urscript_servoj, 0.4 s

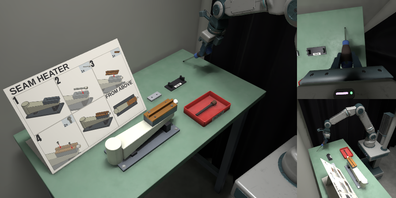R joints 8 26 -2 91 6 47 -19, 643 -81 114, 28 2 -96, 10 -100 1, 32. Torso joints 430. Camera -62 712 730, 62 -43 -66, -57 -82 -1
servoj([0.1371, 0.4544, -0.0346, 1.5934, 0.1124, 0.8249, -0.3309])
rq_move(182)
set_torso([0.430])

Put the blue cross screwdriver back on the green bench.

servoj([0.1374, 0.4885, -0.0399, 1.7542, 0.0981, 0.7139, -0.3388])
rq_move(197)
